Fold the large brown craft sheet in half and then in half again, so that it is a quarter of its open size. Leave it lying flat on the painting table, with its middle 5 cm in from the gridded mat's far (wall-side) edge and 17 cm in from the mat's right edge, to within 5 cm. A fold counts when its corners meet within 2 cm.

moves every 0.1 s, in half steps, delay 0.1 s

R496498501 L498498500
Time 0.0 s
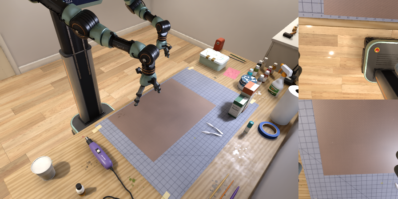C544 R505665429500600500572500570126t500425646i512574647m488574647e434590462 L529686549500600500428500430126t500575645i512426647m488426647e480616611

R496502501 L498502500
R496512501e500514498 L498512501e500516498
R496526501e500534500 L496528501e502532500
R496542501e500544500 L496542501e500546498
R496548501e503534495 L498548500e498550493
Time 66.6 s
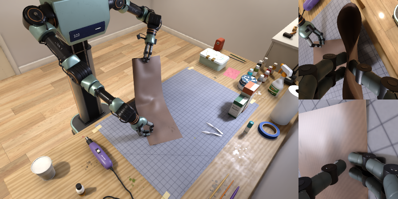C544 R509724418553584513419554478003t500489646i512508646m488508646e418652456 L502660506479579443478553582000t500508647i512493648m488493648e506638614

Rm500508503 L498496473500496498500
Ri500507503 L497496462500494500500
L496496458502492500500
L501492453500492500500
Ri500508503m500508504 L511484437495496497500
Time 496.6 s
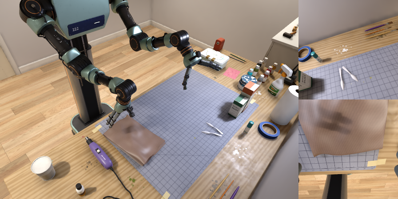C544 R470696422480596519430499429126t500425646i512574647m488574647e419644460 L573642435552559438416525453126t500601626i512398629m488398629e492641524

R457554549521498524500
R460552544518500519500
R466552537511500513500
R472556530
R478554521498500500500
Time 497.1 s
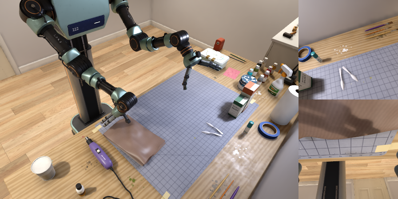C544 R459711434461585535431498428126t500425646i512574647m488574647e418644459 L573642435552559438416525452126t500601626i512398629m488398629e492641524

R489542510495500495500
R495532503494500492500
R500518500
hold
hold
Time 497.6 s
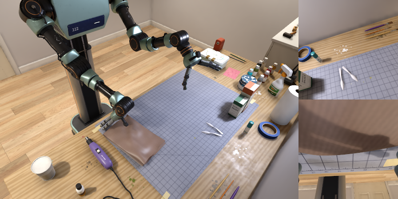C544 R457722436464587532431498428126t500425646i512574647m488574647e416647462 L572642435552559438416525452126t500601626i512398629m488398629e492641524

hold
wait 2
R496496501
R495496503
hold
hold
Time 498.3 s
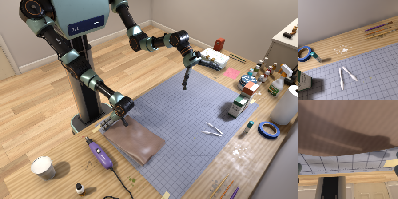C544 R457722436464587532431498428126t500425646i512574647m488574647e415648462 L573642435552559438416525452126t500601626i512398629m488398629e492641524

hold
R505498495497500495500
R514498487496500493500
R516498483494500492500
R517498482492500492500
R519498480489498487500
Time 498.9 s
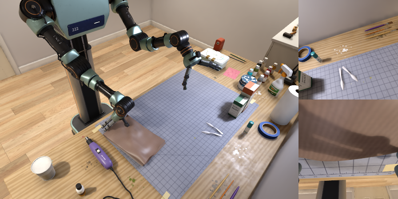C544 R459722434467590530431498428126t500425646i512574647m488574647e416647461 L573642435552559438416525452126t500601626i512398629m488398629e492641524

R524496477487498485500
R530498472486496482500
R532498469486496482500
R534498469486496482500
R537498468484496480500
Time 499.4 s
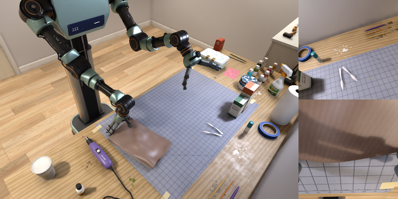C544 R467722427479596519432500427126t500425646i512574646m488574647e416647461 L572642435552559438416525452126t500601626i512398629m488398629e492641524

R539498466484496480500
R537498468484496480500
R537498468486496480500
R536498470486496480500
R534498469486496482500
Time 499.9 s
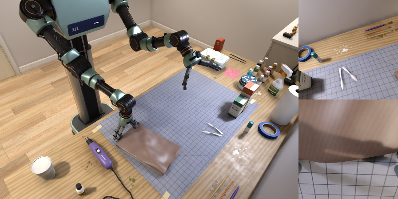C544 R478723418496600506435501424126t500425646i512574646m488574647e417645460 L573642435552559438416525452126t500601626i512398629m488398629e492641524

R529498474487498486500
R518496484492498492500
hold
hold
hold
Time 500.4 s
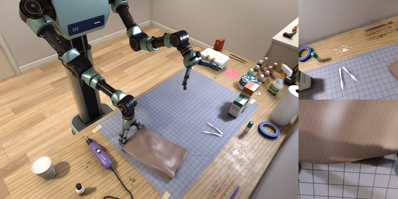C544 R485722412505600497437501422126t500425646i512574646m488574647e418643459 L573642435552559438416525452126t500601626i512398629m488398629e492641524

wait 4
L498498501
L498502501
Re500508500 L498506501e502506499
R498496501e500518502 L498512501e502514499
Re500522502 L498514501e502518499
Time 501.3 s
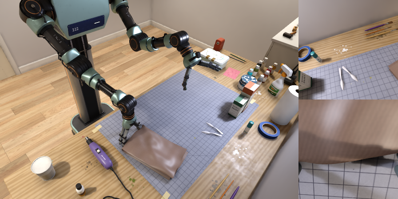C544 R485722412505600497437501422126t500425646i512574646m488574647e418644459 L573643435552559438416525452126t500601626i512398629m488398629e492641524

Re500522502 L498518501e502518499
R498496501e500528502 L498524501e502524499
Re501532504 L498528501e502528499
Re501534502 L498530501e502532499
Re501536502 L498534501e502534499
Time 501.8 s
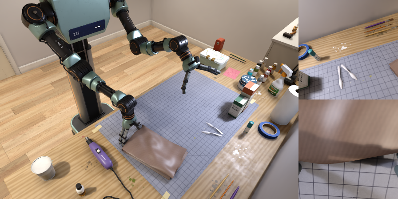C544 R484722412506600497437501422126t500425646i512574646m488574647e417653461 L572650435552559438416525452126t500601626i512398629m488398629e492648524

Re504538501 L498538501e502538499
Re504538501 L498540501e502540499
Re504540499 L498542501e502542499
Re506538499 L498542501e502542499
Re507538498 L498542501e502542499
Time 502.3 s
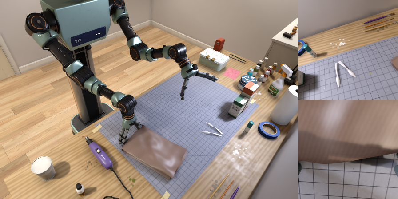C544 R484722412506600497437501422126t500425646i512574646m488574647e418664463 L572660435552559438416525452126t500601626i512398629m488398629e492659524

Re507536498 L498542501e502542499
Re507536496 L498542501e502542499
Re507534496 L498542501e502542499
Re509532496 L498540501e502540499
Re510532494 L498540501e502540499
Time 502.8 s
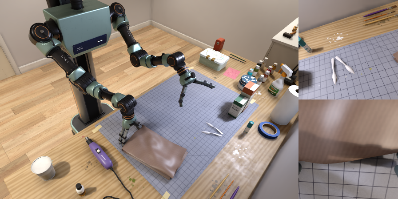C544 R484722412506600497437501422126t500425646i512574646m488574647e419675463 L572673435552559438416525452126t500601626i512398629m488398629e492671524

Re510532494 L498538501e502540499
Re508528494 L500534502e502536499
Re508524494 L500530500e502532499
Re508520494 L498526501e502526499
R498500501e506518493 L498522501e500524498
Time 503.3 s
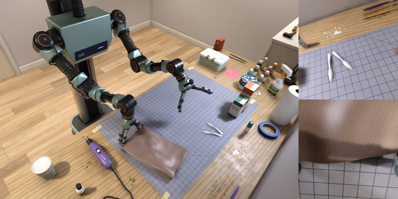C544 R484722412506600497437501422126t500425646i512574646m488574647e421683462 L573683435552559438416525452126t500601626i512398629m488398629e492681524

Re505514495 L498520501e500520500
Re503510495 L498516501e502516499
L498512501e500510500
L498506501e502506499
hold
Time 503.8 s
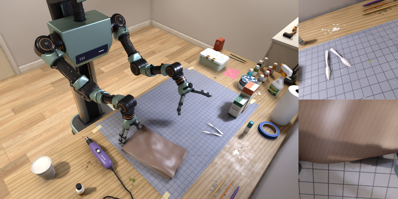C544 R484722412505600497437501422126t500425646i512574646m488574647e422687462 L572688435552559438416525452126t500601626i512398629m488398629e492686524

hold
hold
hold
R505504495500502500500 L501490496490502498500
R513508489498504501500 L502480492482504498500
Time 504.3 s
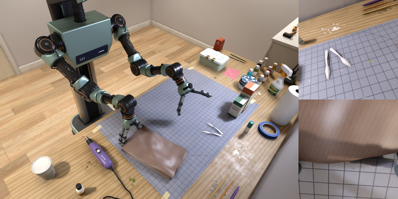C544 R485722412505600497437501422126t500425646i512574646m488574647e422688462 L572688435552558438416524452126t500601626i512398629m488398629e492687524

R522506485 L502478490480506497500
R529502482498502500500 L502476490478506497500
R534498480495504495500 L502476490478506497500
R536496478494504492500 L502474490478504497500
R540496479490504489500 L502476490478504497500
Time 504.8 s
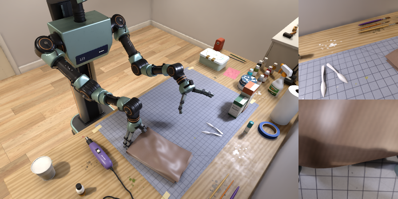C544 R492724407506600494434500425126t500425646i512574646m488574647e425682458 L574682431550544425414518453126t500601626i512398629m488398629e493689527

R541498475488506489500 L502478492480506497500
R541498477487506486500 L499486496486504497500
R539496477487504486500
R536498480487502486500
R531496483486502488500 L498496500
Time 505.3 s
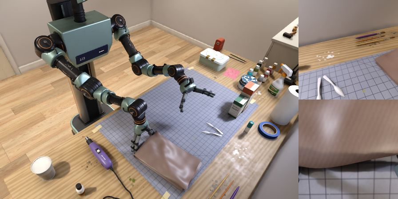C544 R504723400516597484431499427126t500425646i512574646m488574647e428676455 L574679430549534420413514453126t500601626i512398629m488398629e494690529

R516498492492502492500
hold
hold
hold
hold
R493496504
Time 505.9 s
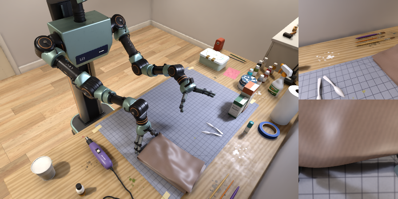C544 R507723398520596479430499428126t500425646i512574646m488574647e429675455 L574679430549534420413514453126t500601626i512398629m488398629e494690529

R490492508502500500500
R492480506503498503500
R498466501503494503500
R506458491500492500500
R514458485497490495500
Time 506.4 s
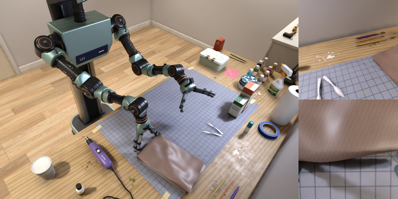C544 R506720399519596481432499427126t500425646i512574646m488574647e429674455 L574679430549534420413514453126t500601626i512398629m488398629e494690529

R524472477490488489500
R527490474485488484500
R522512479487492485500
R514526487491498485500
R505530495494500490500
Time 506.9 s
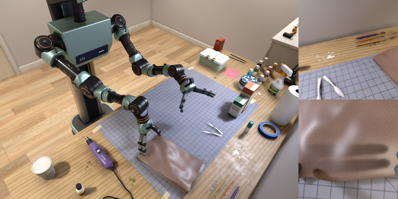C544 R512715393530592475439499421126t500425646i512574646m488574647e430672453 L574679430549534420413514453126t500601626i512398629m488398629e494690529

R500522500
R495514503
R495508505500500500500
R492502508501500502500
R489500510503500503500
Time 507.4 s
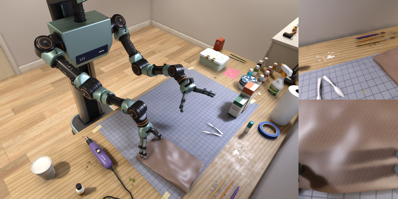C544 R513721393533590473439499421126t500425646i512574646m488574647e428675454 L574679430549534420413514453126t500601626i512398629m488398629e494690529

R487498511503500503500
R485498509503500503500
hold
R495498503
hold
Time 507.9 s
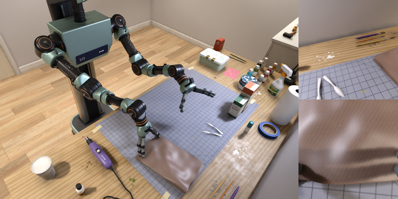C544 R511721395531592475439500421126t500425646i512574646m488574647e428677455 L574679430549534420413514453126t500601626i512398629m488398629e494690529

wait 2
R497498503500496500500
R495498505500492500500
R495500505500490500500
R495500505500490500500
hold
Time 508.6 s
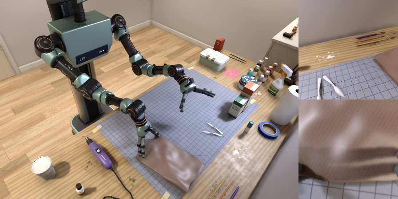C544 R511721395532592477442499418126t500425646i512574646m488574647e427678455 L574679430549534420413514453126t500601626i512398629m488398629e494690529

hold
hold
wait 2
R498486501
R498474501
R495464503
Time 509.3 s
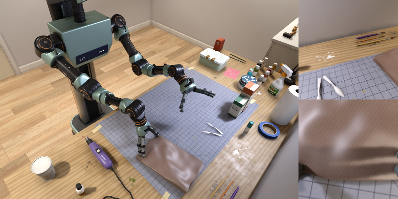C544 R510720396532592478444499417126t500425646i512574646m488574647e427678455 L574679430549534420413514453126t500601626i512398629m488398629e494690529

R492464506
R487476509505506505500
R485490511507512512500
R485498511509516515500
R483500512509516513500
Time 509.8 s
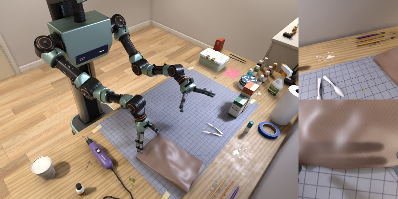C544 R508715397526594479440499420126t500425646i512574646m488574647e428676455 L574679430549534420413514453126t500601626i512398629m488398629e494690529

R478510515511516513500
R475520519513514514500 L498496501
R482530516510510509500
R487532509505506505500
R492522506
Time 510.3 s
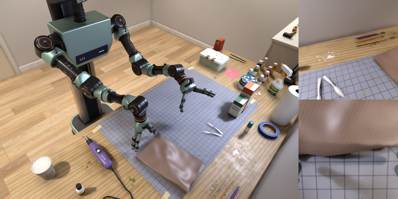C544 R503720401515598486431500428126t500425646i512574646m488574647e430674454 L574679430549534420413514453126t500601626i512398629m488398629e494690529

hold
R498498501
hold
R498492501
R498466501
R498442500500500498500
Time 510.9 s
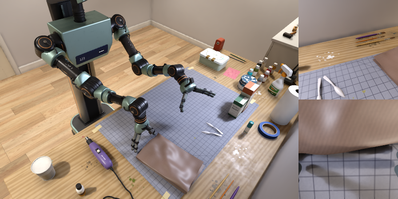C544 R503721402513598486430499428126t500425646i512574646m488574647e429674455 L574679430549534420413514453126t500601626i512398629m488398629e494690529

R506448485495498486500
R516472467492496475500
R523486456489494470500
R526486453487494468500
R525488457487494468500
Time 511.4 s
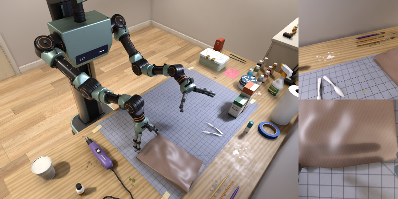C544 R507712394531593481433507426126t500425646i512574646m488574647e428675453 L574679430549534420413514453126t500601626i512398629m488398629e494690529

R523488456487494468500
R526490455487494468500
R526490455487494468500
R525494457487494468500
R523496456487494468500
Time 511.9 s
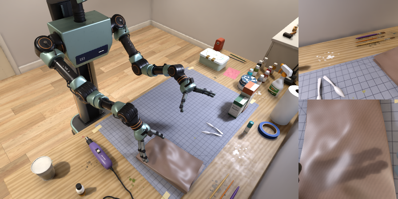C544 R515709382556578473441516421126t500425646i512574646m488574647e423678449 L574679430549534420413514453126t500601626i512398629m488398629e494690529

R523496456488492466500
R523498456487494468500
R518516469487498476500
R514528485490500483500
R505524497
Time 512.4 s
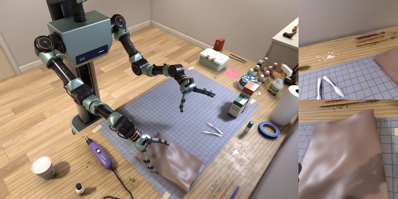C544 R522711372575559469449521416126t500425646i512574646m488574647e419678443 L574679430549534420413514453126t500601626i512398629m488398629e494690529

R500506500
hold
hold
R503508505
R506516508
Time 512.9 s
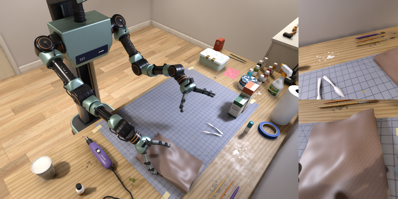C544 R523713371576556468449521416126t500425646i512574646m488574647e419678443 L574679430549534420413514453126t500601626i512398629m488398629e494690529

R507514512
R507504514
R506498516
R506496516
R504496516
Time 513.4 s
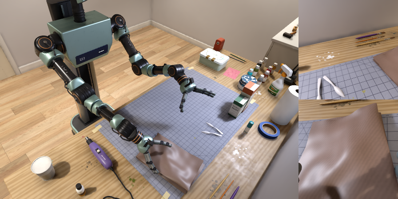C544 R525716374576556468449521416126t500425646i512574646m488574647e420678445 L574679430549534420413514453126t500601626i512398629m488398629e494690529

R502496515
R500496510
hold
hold
hold
R490494491
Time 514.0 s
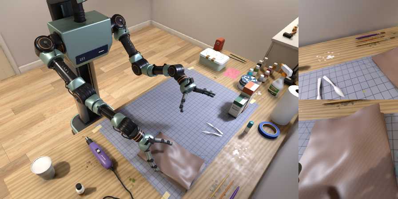C544 R526716376576556468449521416126t500425646i512574646m488574647e421679446 L574679430549534420413514453126t500601626i512398629m488398629e494690529

R482488481
R475472484501500502500
R474458496504500507500
R471466524510502519500
R470482548513504530500
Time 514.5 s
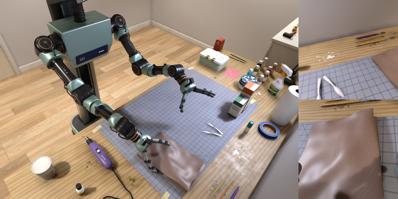C544 R522711373575559469449521417126t500425646i512574646m488574647e419680445 L574679429549534420413514453126t500601626i512398629m488398629e494690529

R471494561514504534500
R471496561514506536500
R470500563514506536500
R471502561514506536500
R470506563516504537500
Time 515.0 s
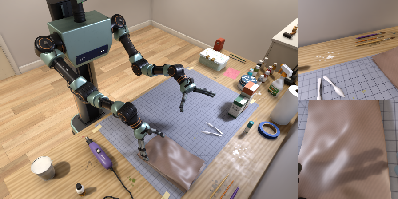C544 R514710387553581474440515421126t500425646i512574646m488574647e423681451 L574679430549534420413514453126t500601626i512398629m488398629e494690529

R472508563516504537500
R472512563516506537500
R471514559514506536500
R473526543513502530500
R480536524512500519500
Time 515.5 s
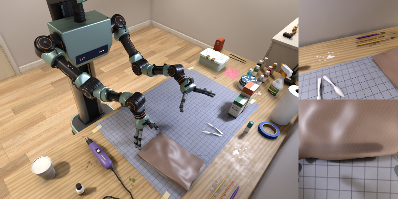C544 R506713403523596484433504426126t500425646i512574646m488574647e429676457 L574679430549534420413514453126t500601626i512398629m488398629e494690529

R485542509508500510500
R496536501
R505520495499500498500
R513504491496500493500
R516498485494500490500
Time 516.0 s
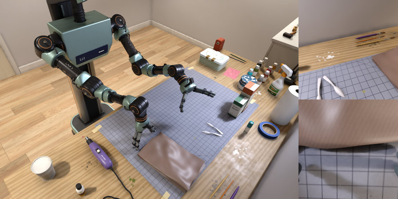C544 R504722405515598489433502426126t500425646i512574646m488574647e430675456 L574679430549534420413514453126t500601626i512398629m488398629e494690529

R518498484492502490500
R521498481490502489500
R524498479489502487500
R526498478487502486500
R526500480487502486500
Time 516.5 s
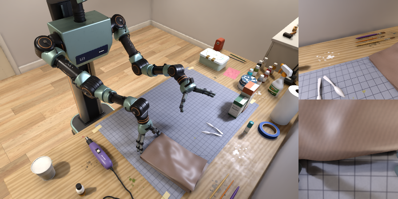C544 R510722400523596482432503427126t500425646i512574646m488574647e430673455 L574679430549534420413514453126t500601626i512398629m488398629e494690529

R526498480487502486500
R521498481489502487500
R513496489492502492500
hold
hold
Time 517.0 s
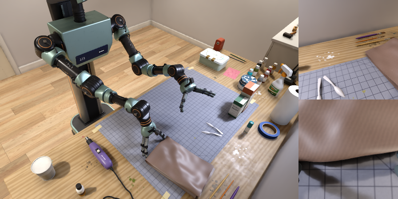C544 R517723395532590472431502428126t500425646i512574646m488574647e430672454 L574679430549534420413514453126t500601626i512398629m488398629e494690529

hold
hold
hold
R493492502507498498500
R491488504514496493500
R492482500520498486500
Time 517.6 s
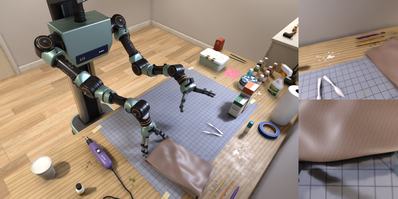C544 R517722395534591475432505427126t500425646i512574646m488574647e430673454 L574679430549534420413514453126t500601626i512398629m488398629e494690529

R497480495523504483500
R504484493516516485500
R510492494504524493500
R513502497493526502500
R513508499483522510500
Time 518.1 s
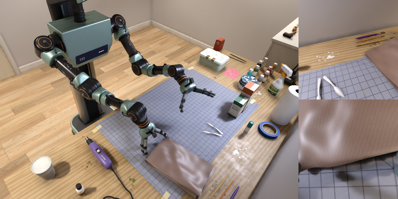C544 R518719394541589481425521437126t500425646i512574646m488574647e428673451 L574679430549534420413514453126t500601626i512398629m488398629e494690529

R506510501478512513500
R501510502480504514500
R495508505487494511500
R490504506496488507500
R486500505501486506500
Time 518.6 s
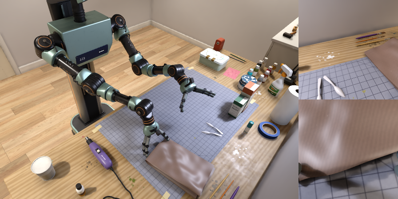C544 R519722394530589466421503439126t500425646i512574646m488574647e433668454 L574679430549534420413514453126t500601626i512398629m488398629e494690529

R486500505501486504500
R488500505499484504500
R490500506500486502500
R493498502500492500500
hold
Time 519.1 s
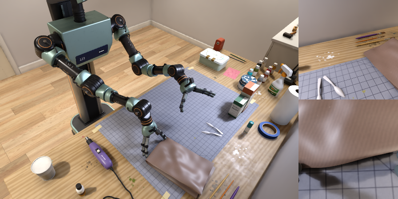C544 R517723395531590470429501430126t500425646i512574646m488574647e431671455 L574679430549534420413514453126t500601626i512398629m488398629e494690529

hold
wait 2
R498498501497500503500
R500500502495500505500
R500502502493498502500
R498502501493498502500
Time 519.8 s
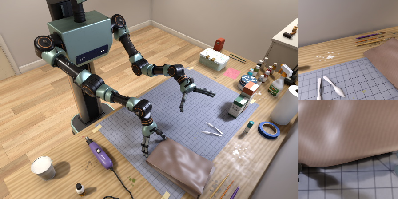C544 R517723395530590468429498429126t500425646i512574646m488574647e432671455 L574679430549534420413514453126t500601626i512398629m488398629e494690529

hold
R498498501
hold
Rt500501500
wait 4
R496500501
hold
hold
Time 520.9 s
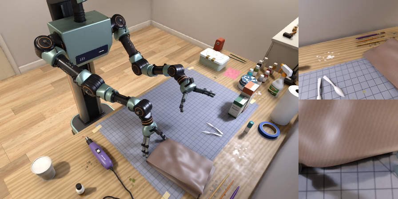C544 R517723395529590467430496429126t500425645i512574646m488574647e432671456 L574679430549534420413514453126t500601626i512398629m488398629e494690529

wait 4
R500498498498500500500
R503500495496500499500
R508500492493500496500
R508498492493500494500
R505498495495500497500
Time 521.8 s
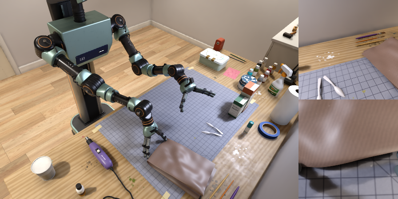C544 R519724393531588464430496429126t500424645i512574646m488574647e432670455 L574678430549534420413514453126t500601626i512398629m488398629e494690529

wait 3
Rt500502501
hold
R498500500498500500500
R503500497497500497500
R506500493495502497500
R508498492493502496500
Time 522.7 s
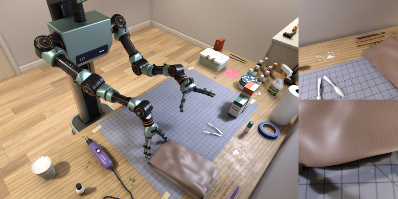C544 R520724392533586462430496429126t500425646i512574646m488574647e432670455 L574678430549534420413514453126t500601626i512398629m488398629e494690529

R508498494493502494500
hold
R498500500
Rt500501500
hold
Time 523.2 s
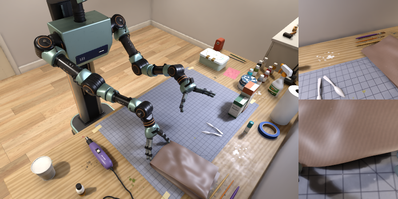C544 R522724390536584459429496430126t500425646i512574646m488574647e433669455 L574679430549534420413514453126t500601626i512398629m488398629e494690529

R496498501
R496496501
R493492502505502497500
R493486502510504494500t500500501
R493482502510506492500
